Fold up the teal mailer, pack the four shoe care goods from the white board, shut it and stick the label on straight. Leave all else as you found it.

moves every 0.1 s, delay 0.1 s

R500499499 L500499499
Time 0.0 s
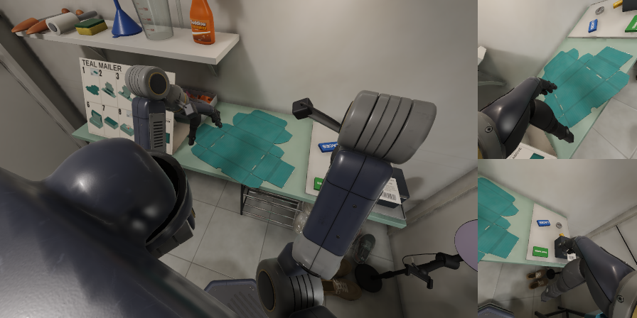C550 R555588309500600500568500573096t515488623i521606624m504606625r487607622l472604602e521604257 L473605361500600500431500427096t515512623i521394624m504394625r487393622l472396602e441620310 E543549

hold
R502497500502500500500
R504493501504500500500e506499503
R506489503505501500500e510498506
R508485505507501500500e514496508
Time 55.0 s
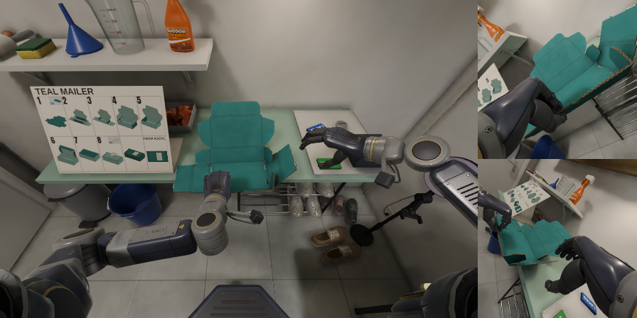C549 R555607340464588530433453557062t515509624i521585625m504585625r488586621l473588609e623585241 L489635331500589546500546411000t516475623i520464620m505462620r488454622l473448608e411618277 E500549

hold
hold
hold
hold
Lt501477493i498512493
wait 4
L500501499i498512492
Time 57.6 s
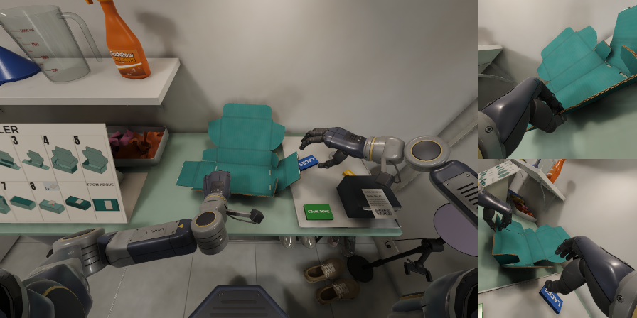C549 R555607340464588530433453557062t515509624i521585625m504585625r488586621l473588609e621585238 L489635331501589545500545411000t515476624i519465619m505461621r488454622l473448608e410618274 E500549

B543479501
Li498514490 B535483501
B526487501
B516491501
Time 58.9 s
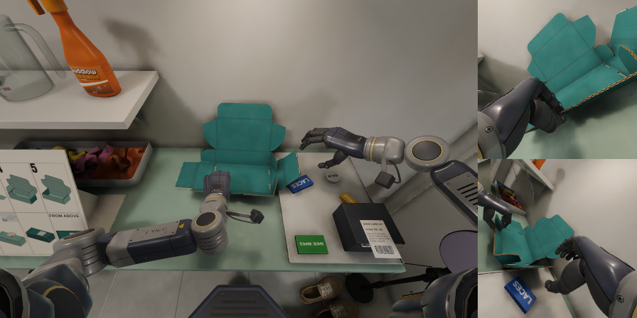C549 R555607340464588530433453557062t515509624i521585625m504585625r488586621l473588609e623585241 L489635331500589545500545411000t516476624i519465619m505462621r488454622l473448608e411618277 E500549

R511514526504493505500t500512500i500488500m500488500r500488500l500487500 L502501504485504501500t499500500i500501500m500501500
R515519531504492506500t500501500i500499500m500499500r500494500l500495500 L504502506482506502500t500502500i500499501m500498500r500498500l500498500
R517520530504492506500t500510499i499496500m500498500r500495500l500497500e485522527 L504503507482506502500t500502500i500497501m500496500r500497500l500497500e506491517
R516519529505493506500t500501500i500497500m500497500l500498500e486515530 L504503507482505501500t501502500i500496501m500494501r500495500l500495500e506489519
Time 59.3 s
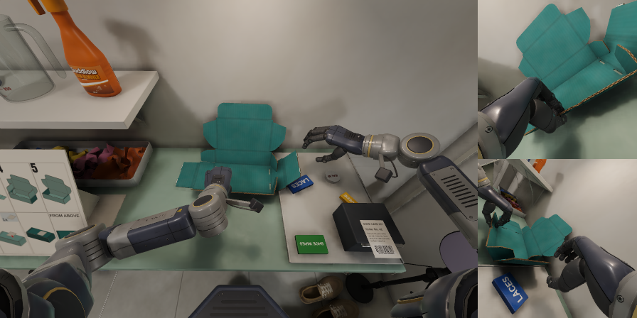C549 R558611347457585531432447551045t515517624i521576625m504577625r488577621l473578609e619595249 L489635332501595532496532405000t515478624i519464619m505462621r488454622l473448608e413617280 E500549

R513517526505493506500t500503500i500495500m500495500 L504501507482505501500t500505500i501486502m500486503r500488500l499491500
R507510515t500501500i500497500m500496500 L504501507482506502500t500512500i502466503m500477503r500476501l499481501
R502503505t501513498i500493499 L504501508483506501500t500521499i502459503m500466504r500475500l499477501
Rt500501500i500499500 L503500513487504501500t500523499i501472503m499475502r500476500l500478501
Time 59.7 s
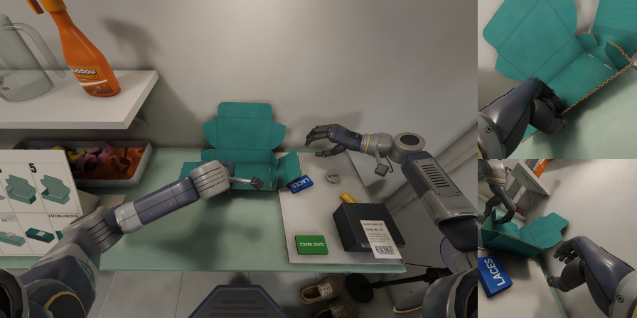C549 R564619359447579531432438539040t515519624i521574626m504575625r488574621l473576609e613600259 L491636334499600505487505401014t515482624i520456621m505452622r488445621l473441608e417612288 E500549

Rt500508499i500495499m500497500 L501500519491503501500t500518498i500483501m499480501
R499499499500500500500t499494501i500503500m500499500 L500500523t499510498i500493501m499490500r500491500
L499499525499500499500t498503499l500497499e504490510
R499499499 L499499525t498498500e504490509
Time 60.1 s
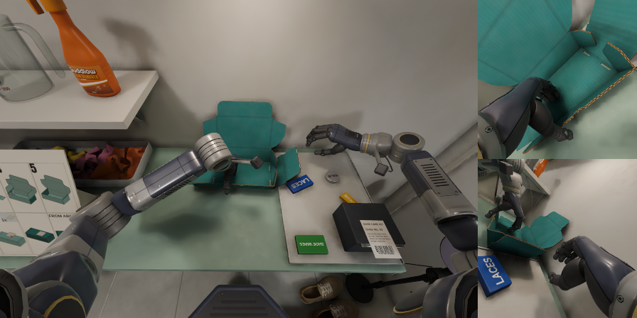C549 R565619359447579531432438539030t515526624i521570625m504572625r488574621l473576609e613600260 L493637341497599486481486403076t515509622i521418625m504419625r488417622l473416610e420608294 E500549

Rm500501500 L499500526t501495501m500499500e505491508
L500501525t503494502l500499500
L500501525t503493502
L499500524t502493501
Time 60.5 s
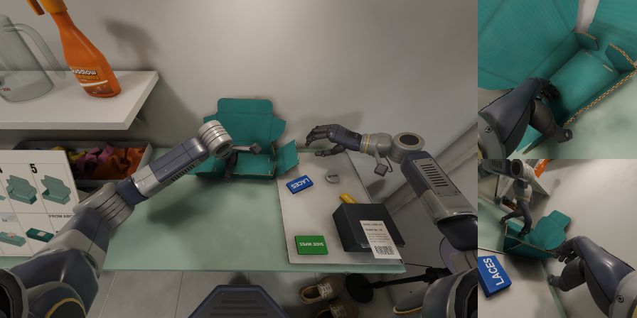C549 R565619359447579531432438539037t515521624i521573625m504573625r488574621l473576609e613600260 L493637352498599486481486403076t514507622i521416625m504416625r488415622l472414609e422604298 E500549

L499500521t500491501i500503500m500501500r500503500l500503500
L499500512t499477501i499510499m500505499r500507500l500507500
Lt500464498i499518498m500509498l500506500
Lt501463496i499517497m500509498
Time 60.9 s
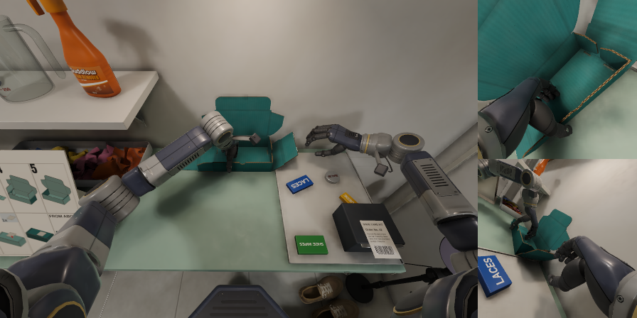C549 R565619359447579531432438539037t515521624i521573625m504573625r488574621l473576609e613600260 L493637361498599486481486403064t517497624i521420625m504418625r488418622l473417609e425601300 E500549

L498500501t498500500i500490501m500495501r500495500l500494500
hold
Lt497506500i501484502l500495500
Lt497502499
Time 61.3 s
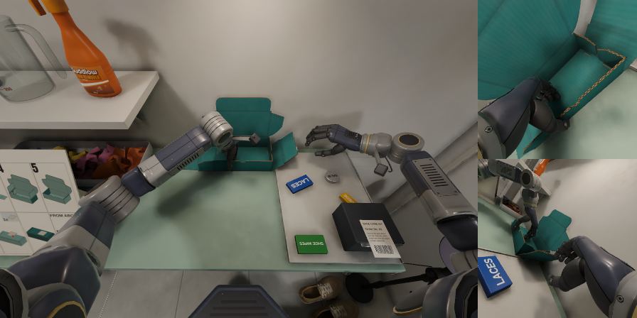C549 R565619359447579531432438539037t515521624i521573625m504573625r488574621l473576609e613600260 L493637362498599486481486403055t517490625i520421625m504419625r488418622l472414609e425602301 E500549

R498502499 L498500500
R495517502501498501500 L499504499t498496499
R491530506501496502500 L499508498
R482522507501496502500 L500507498t499496500
